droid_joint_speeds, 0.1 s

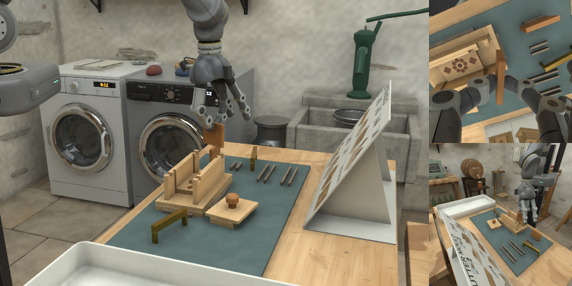R joints -31 33 -26 113 14 43 -69, 562 91 178, 4 3 -100, 69 72 5, 3, tips 0 -15 175, 30 98 175, 0 12 178, -30 100 175. Torso joints 864. Base. Camera 570 -1037 502, 0 95 -32, 100 0 -1

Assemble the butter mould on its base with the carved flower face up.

[0.48, -0.16, 0.32, 0.22, -0.11, -0.12, -1.28, 1.00, 0.000, 0.000, 0.000, 0.000, 0.000, 0.000, 0.000, 0.000, 0.000, 0.000, 0.000, 0.000, 0.002, 0.000, 0.000, 0.00]
